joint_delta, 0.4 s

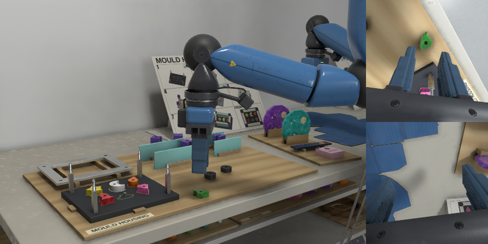R joints 8 11 103 0 -114 -8, 485 -272 142, 0 0 -100, 0 100 0, 94. L joints 44 -10 116 0 -105 -3, 285 418 81, 0 1 -100, -67 74 0, 33. Torso joints 793. Base. Camera -318 960 345, 75 -62 -21, -63 -77 1

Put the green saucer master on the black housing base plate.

L500498494501505501500 B500500500
